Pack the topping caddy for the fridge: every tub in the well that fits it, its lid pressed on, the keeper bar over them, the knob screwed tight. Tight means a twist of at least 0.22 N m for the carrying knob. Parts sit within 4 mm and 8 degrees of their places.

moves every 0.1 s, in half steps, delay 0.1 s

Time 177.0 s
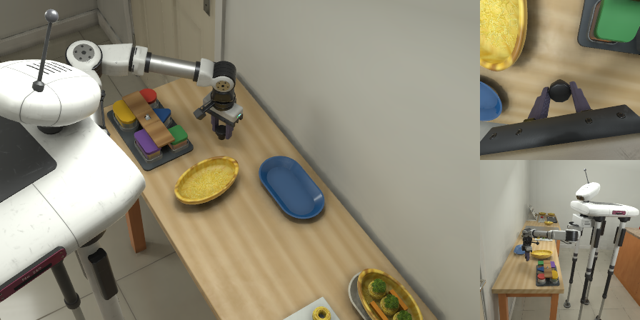C552 R498838538500600500417500556038e409767533

R492452502500462500500
R487460502500462500500e488498495
R483466502498462501500e483512497
R476474505498462501500
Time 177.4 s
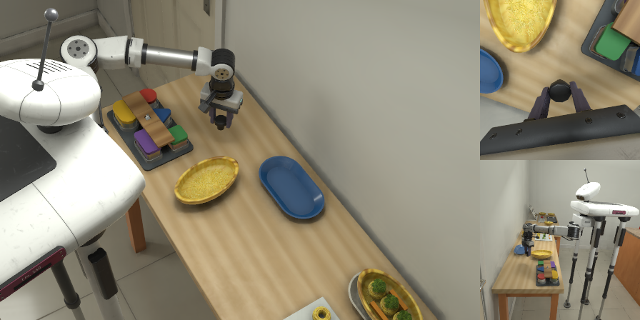C552 R497828538500600500404500530038e407763532

R468478507501462502500
R462484505501464502500e467494488
R458490506500464500500e461520493
R454496507500462500500
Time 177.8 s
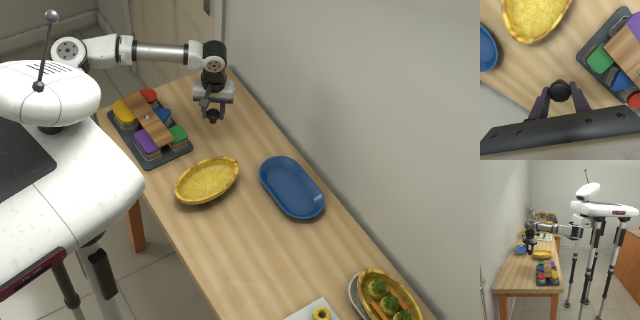C552 R490823540500600500400500501038e401762529

R453498508500462500500e455504482
R450498507500462500500
R449500510498462501500
R449500510498464501500
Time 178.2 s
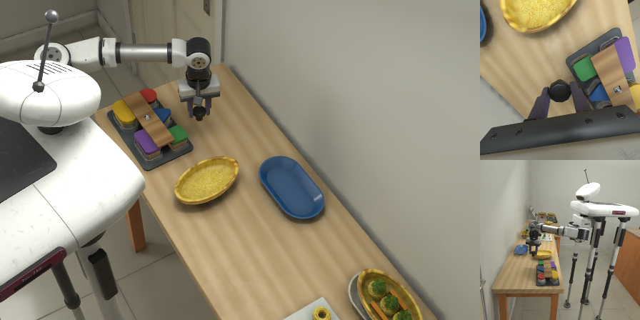C552 R480822541500600500404500472038e391764526

R451500509500464500500
R451498509500462500500
R449498510501462502500
R449498510501462502500
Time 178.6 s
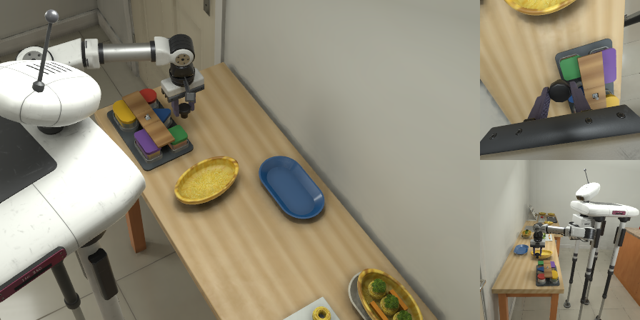C552 R469822543500600500416500446038e382762519

R451498509500462500500e461514477
R451496509500462500500e460532482
R451498509500462500500
R453498508500464500500
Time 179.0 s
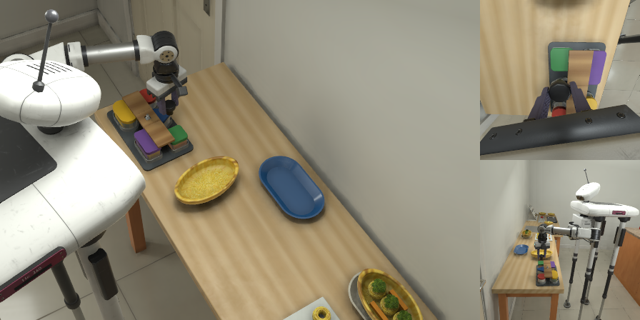C552 R458822545500600500435500424038e373764514

R454498507500464500500
R455500509500462500500
R456504511498462501500
R464514509498462501500
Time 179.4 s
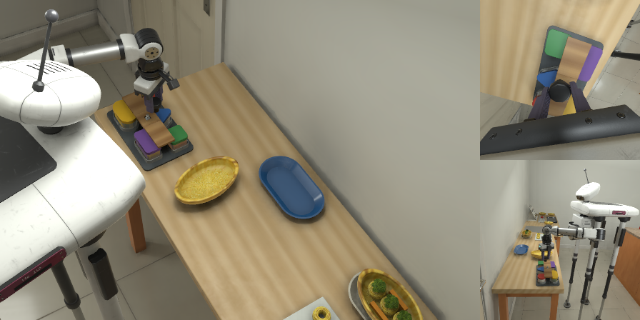C552 R448821547500600500459500409038e366763507

R475522508501464502500
R488522504501472502500
R496518502500482500500e496508500
R500512500
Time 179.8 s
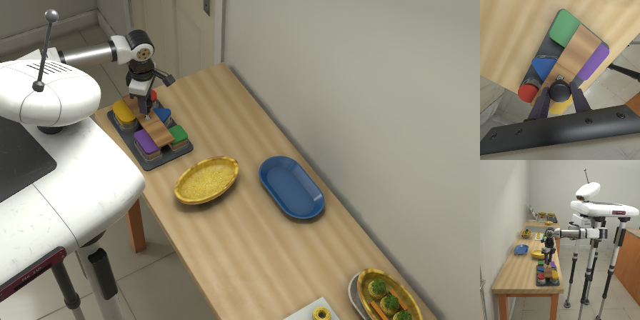C552 R442825549500600500484500401038e364762504

R502506499500498500500
R502504499
hold
R500502500
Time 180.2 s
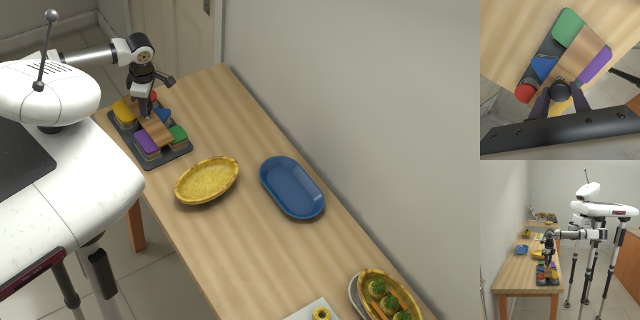C552 R442827549499600500487500401038e364764504

hold
R500502500
hold
R501502502
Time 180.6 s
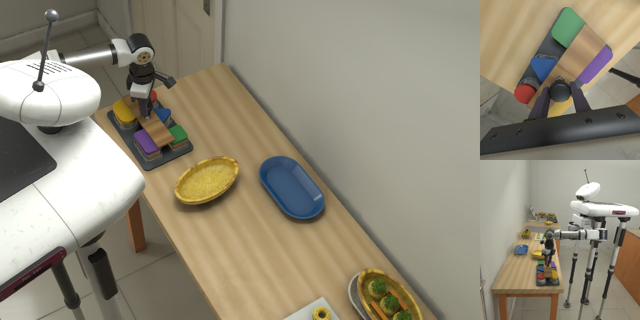C552 R442828549500600500487500401038e364764504

hold
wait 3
R502500499
R502502499
R502504499
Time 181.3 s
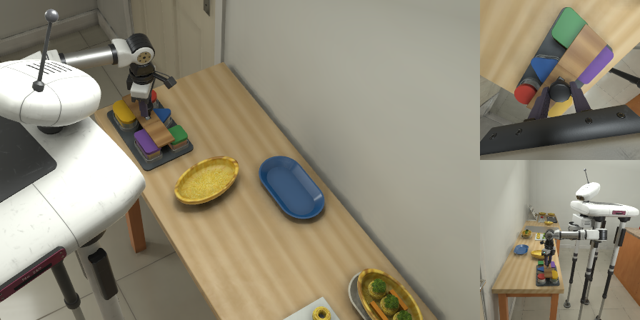C552 R442828549500600500487500401038e364764505

hold
R500502500
R498504501
hold
